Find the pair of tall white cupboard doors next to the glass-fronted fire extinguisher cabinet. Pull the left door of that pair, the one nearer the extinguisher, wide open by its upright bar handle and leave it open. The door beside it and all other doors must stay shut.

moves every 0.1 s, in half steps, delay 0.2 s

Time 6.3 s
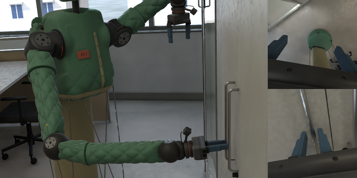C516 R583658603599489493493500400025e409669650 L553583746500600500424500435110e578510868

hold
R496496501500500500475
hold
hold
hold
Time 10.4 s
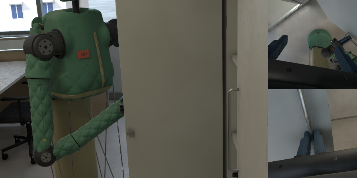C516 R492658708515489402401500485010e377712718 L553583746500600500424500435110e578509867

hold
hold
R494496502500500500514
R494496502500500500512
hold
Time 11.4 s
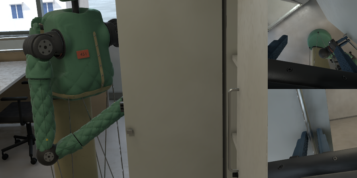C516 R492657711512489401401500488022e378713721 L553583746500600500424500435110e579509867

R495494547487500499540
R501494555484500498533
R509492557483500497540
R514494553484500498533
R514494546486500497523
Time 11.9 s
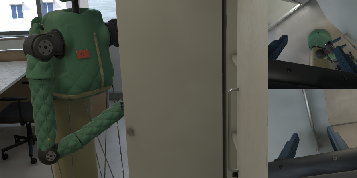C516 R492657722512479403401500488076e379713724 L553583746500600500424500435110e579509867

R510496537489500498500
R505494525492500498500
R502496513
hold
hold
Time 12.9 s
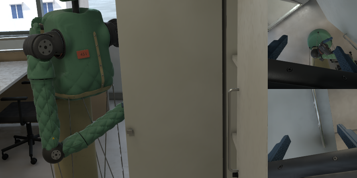C516 R496656732512469406401500488110e384714728 L553583746500600500424500435110e579509867

hold
hold
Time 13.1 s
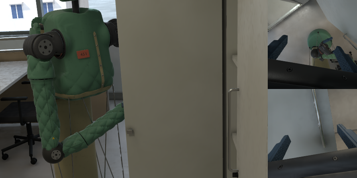C516 R496656732512469406401500488110e384714728 L553583746500600500424500435110e579509867

hold
hold
hold
hold
hold
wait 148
done
